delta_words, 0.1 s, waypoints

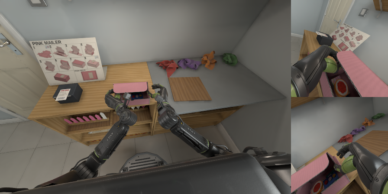R 34 425 387, -64 39 67, 67 -16 73, 30, tips 15 25 125, 23 71 125, 7 69 125, -10 40 63, -21 39 57. L -184 449 395, -3 35 94, 98 18 -4, 0, tips 17 -41 124, 23 -55 125, 8 -52 125, -10 -43 56, -22 -42 51. Base. Head -8 52. Camera 541, 0 79 62, 100 0 0

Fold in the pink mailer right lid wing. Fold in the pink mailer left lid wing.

R right 12 up 7 away 6 tipnear 3 ccw 3 tipright 1 open 6t500498500i500501500m500502500r500500502l500501501 L right 1 down 2 tipnear 1t494475488i498513494m496513492r500501500l501501500 B500500500 E500499
